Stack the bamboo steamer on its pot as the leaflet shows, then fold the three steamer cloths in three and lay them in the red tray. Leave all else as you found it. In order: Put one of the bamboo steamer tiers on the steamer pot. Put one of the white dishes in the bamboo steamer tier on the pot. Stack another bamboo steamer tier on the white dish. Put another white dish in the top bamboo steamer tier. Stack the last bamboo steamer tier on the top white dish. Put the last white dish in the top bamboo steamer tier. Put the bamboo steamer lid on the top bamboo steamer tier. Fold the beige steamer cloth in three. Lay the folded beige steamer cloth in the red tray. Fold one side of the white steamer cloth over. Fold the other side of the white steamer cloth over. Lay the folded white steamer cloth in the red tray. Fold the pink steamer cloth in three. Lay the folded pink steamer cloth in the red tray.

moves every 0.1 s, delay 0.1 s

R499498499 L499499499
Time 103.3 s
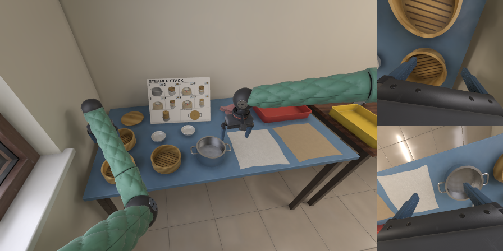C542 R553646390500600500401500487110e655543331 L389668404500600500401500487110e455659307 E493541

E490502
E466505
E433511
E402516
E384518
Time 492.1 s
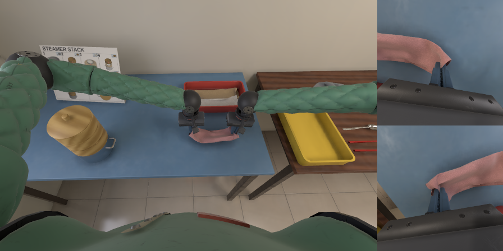C555 R553675359493600501400493502002e665572315 L504675359507600500400507502002e380581351 E500555

R499499499 L499499499
hold
hold
R499491503 L499491502
R499483507 L500483506
R499480508e497490506 L501480508
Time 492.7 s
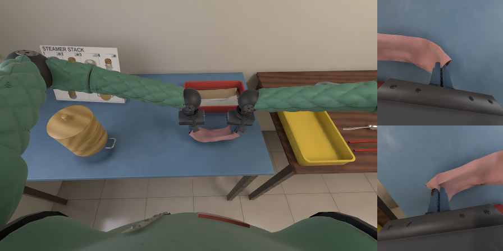C555 R553673360493600501400493502002e665571314 L504672360507600500400507502002e380580351 E500555

R499481507 L500481508
R499482508 L500483509
R498484509 L500485511
R499486512 L501486513e505492504
R500487516 L501487515e507490505
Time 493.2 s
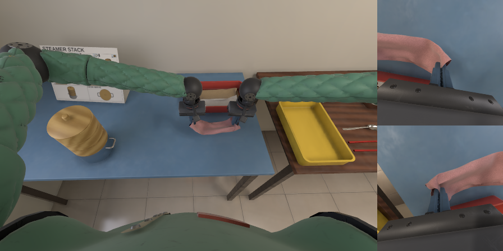C555 R553664366493600501400493502002e665567316 L504663366507600500400507502002e380575353 E500555

R502490521500499499500 L501491519e507495504
R502492526 L502493524500499501500
R503495528 L503496528
R504497529500499499500e488500514 L504497530501499500500
R503498531e487497516 L504498530501499500500
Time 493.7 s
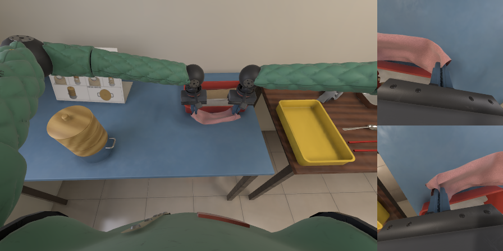C555 R555661379494600500400494501002e662564319 L506660379506600499400506501002e383572355 E500555

R502498531501499499500 L503498529501499501500
R503499532 L502497530500499501500e517499507
R505499530500499500500 L502497530500499500500
R504498530500499500500 L503498530501499500500
R502497530501499499500 L503500531501499501500
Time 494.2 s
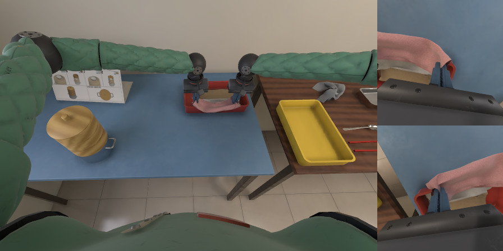C555 R557661398494600500400494499002e656563326 L508660398505600500400505499002e390571358 E500555

R504498530 L503499532
R505499530501499499500e483502516 L503499530500499500500e522504507
R505498531500499499500e481502517 L503499529e520503506
R505497532500499499500e480504518 L502499527501499500500e521504506
R504501528e480506517 L502502523
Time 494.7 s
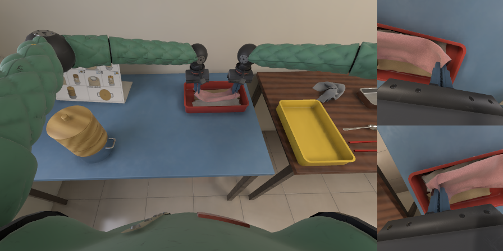C555 R560661414496600500400496498002e651563331 L510660413504600499400504498002e397571360 E500555

R503504524501499499500 L502505520501499501500
R501507517 L502507515
R500509510 L502509510
R500511505 L501511506
R499513502 L501512503
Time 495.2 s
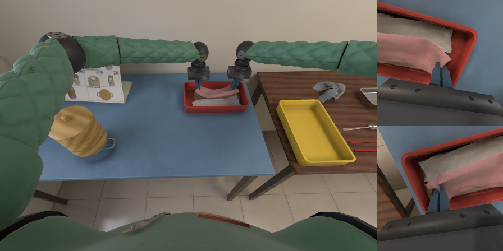C555 R561665424496600500400496496002e645565336 L512665422503600500400503497002e403573361 E500555

R499514500 L500514501
R499514500 L500515500
R499516499 L500515499
R499517499e487512508 L499513499e511511500
R499513499 L498511500e512509501
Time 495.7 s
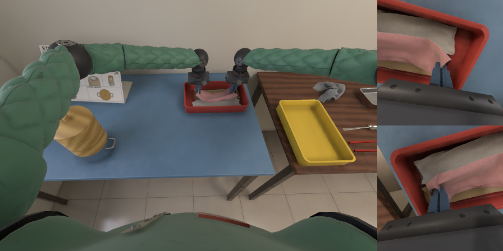C555 R561674425496600500400496496002e642570337 L512673423503600500400503497002e406578361 E500555

R499509499 L498509500
R500507498 L499508499
R500506499 L499507498
R499505499 L499507498
R498505500 L500507498
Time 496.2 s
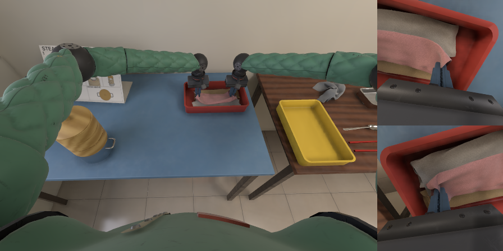C555 R561680425496600500400496496002e641573337 L512679423503600500400503496002e408581360 E500555

R499505500 L500506499
R499506500 L500505499
R499506500 L499505499
R499505499 L498505499
R499502498
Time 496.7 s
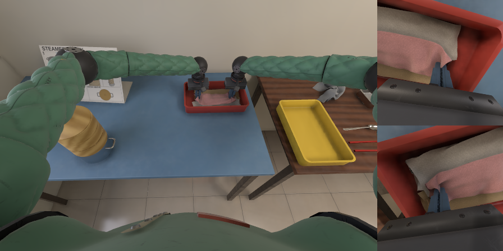C555 R561684425496600500400496496002e640575338 L512683423503600500400503496002e409583360 E500555

hold
hold
hold
R501498499500500500515 L498499498500500500515
R503498499500500500512 L496500498500500500512
R504498499 L495500499
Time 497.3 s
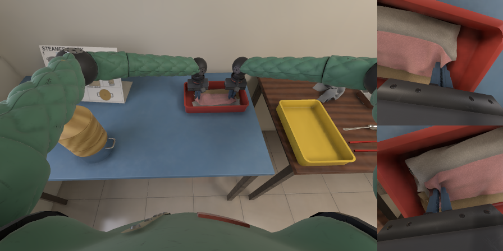C555 R561684425496600500400496496016e640576338 L512684423503600500400503497004e408584360 E500555

R503498499500500500508 L495499499500500500509
R503498499 L495499499
R504498499500500500515 L495499499500500500515
R504499499 L495498499
R503499499500500500507 L495497500500500500507
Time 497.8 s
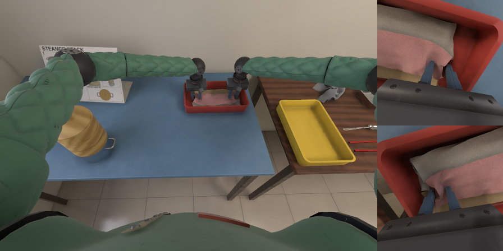C555 R564684425496600500400496497029e641576337 L509684423503600500400503496029e407584359 E500555

R503498499 L494497500
R503498499500500499508 L494497499500500500508
R503498499 L495498499e506501501
R503498499 L496499499
hold
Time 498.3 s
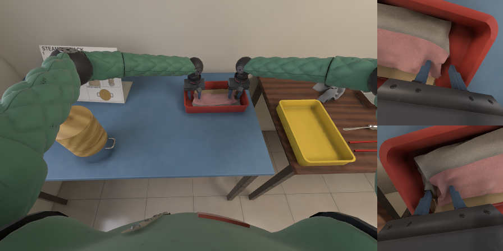C555 R566684425497600500400497496044e642576336 L507684423503600500400503497044e405583359 E500555

L499498498
hold
L499498499
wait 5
L499498498
hold
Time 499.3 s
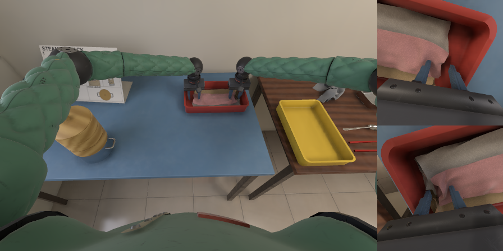C555 R566684425497600500400497496044e642575336 L507684423503600500400503497044e404583359 E500555

L499498499
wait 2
R500499499500500500496 L499499499500500500496
R501500499500500500492 L498500498500500500492
R502500499 L497500498
R502498499 L497499498500500499496
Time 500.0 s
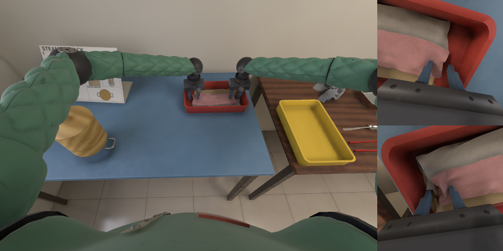C555 R567685426497600500400497496036e642576336 L506684423503600500400503496036e404583359 E500555

R502498498500500500496
R502498498500500500493 L497499499500500500497
Re493502505 L497498499
R501498499500500500496 L497498499500500500496
R501498500 L497498499
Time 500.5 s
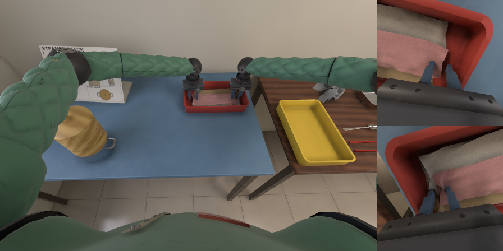C555 R568685425496600500400496496025e643575335 L505684423503600500400503497025e403583359 E500555

R502497500500500500496 L496499499500499500496
R502498499
R502498499501500500497 L497499499501500500497
L497498499
R501498499 L497498499500500500500
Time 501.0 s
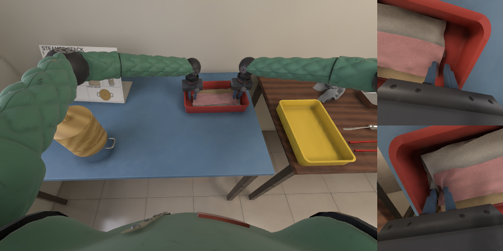C555 R570685426496600500400496496018e644575335 L504684423503600500400503496018e402583358 E500555

hold
hold
hold
R499493499 L499494499
R499488499500500500504 L499489499500500500504
R499486499 L499486499
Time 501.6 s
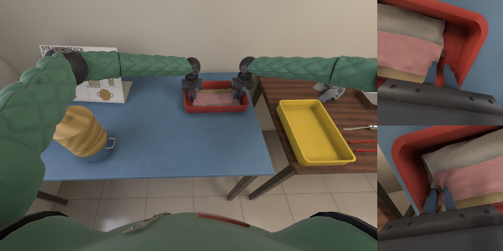C555 R570683426496600501400496496018e644574334 L504683423503600500400503496018e402583358 E500555

R499486499 L499486499
R499484499 L498485498
R500482498500500499506 L498482497500500500506e503493502
R500478496 L499477496
R500474495500500500506e498491504 L500473496500500500506
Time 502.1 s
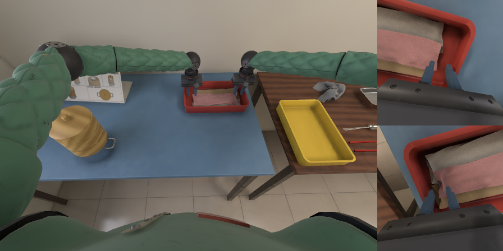C555 R570676425497600501400497496028e646571333 L503675422503600500400503496028e399579359 E500555

R499472496 L499473495
R499472497500500500506 L498473495500500500506
R498473496 L499473496
R499476495 L500473497e504490503
R499485496 L500484497
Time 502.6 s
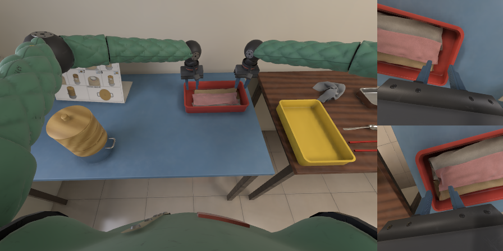C555 R570660423496600501400496496040e650563331 L504659421503600500400503496040e395569359 E500555

hold
hold
hold
R498485493500500500513 L499485492500500500512
R498472486500500500526 L499472485500500500525
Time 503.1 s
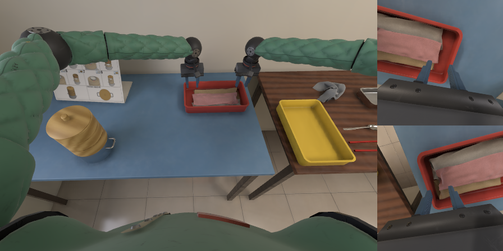C555 R570659423496600500400496496040e650563331 L504658420503600500400503496040e395569359 E500555

R499466482e505488496 L498467482
R501468479500500500534e506488495 L497470480500500500534
R500471474e508489493 L498472477
R499476468499500500509 L497476473499500500508e492492498
R498477465 L496477468
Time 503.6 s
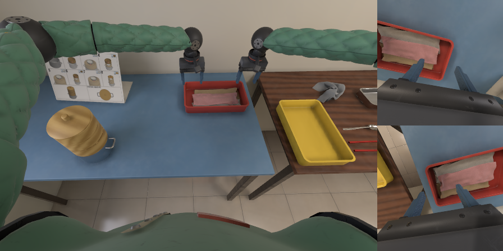C555 R570642412496600501400496496084e658554325 L503642410503600500400503496084e389561358 E500555

R497479462500500500508 L496479463500500500509
R497481459 L495482461
R497479459499500500509 L496480461500500500509e490492496
R498480460 L496479461
R499479460499500500508 L496478461499500500508
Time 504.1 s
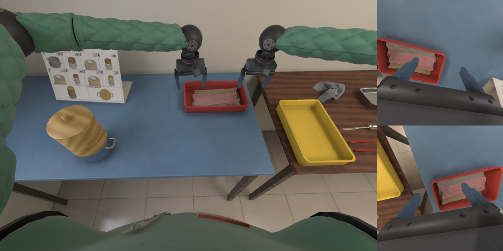C555 R569631389496600501400496496102e669550312 L501630388503600501400503496102e379554354 E500555

R499479459 L495478462
R498480462e509494486 L494479465e493491497
R499487476 L496486478
hold
hold
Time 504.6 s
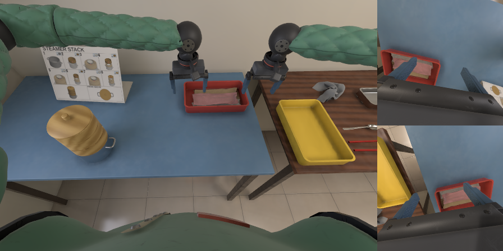C555 R569623375496600501400496496110e674548305 L499622375503600501400503496110e374549353 E500555

hold
L499499499
hold
R498497496 L498497497
L498498497
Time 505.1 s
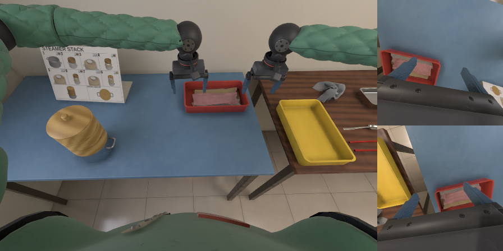C555 R569624374496600500400496496110e674548304 L499622374503600500400503496110e374549352 E500555

hold
L499499499
hold
R499498499
hold
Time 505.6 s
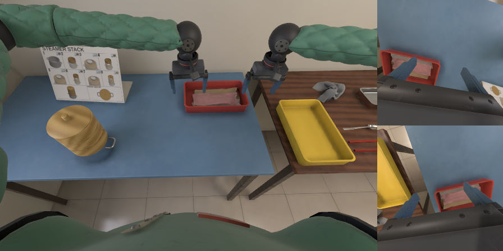C555 R569624374496600500400496496110e674548304 L499622374503600500400503496110e374549352 E500555

hold
hold
hold
hold
hold
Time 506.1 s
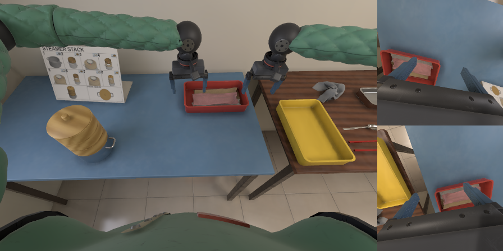C555 R569623374496600500400496496110e674547304 L499622374503600500400503496110e374549352 E500555

hold
hold
hold
hold
hold
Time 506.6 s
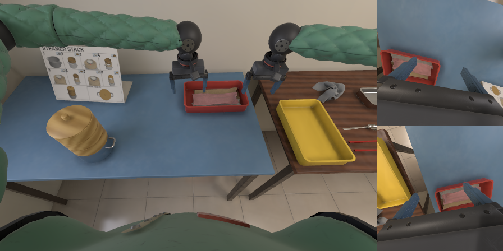C555 R569623374496600500400496496110e674547304 L499622374503600500400503496110e374549352 E500555

done
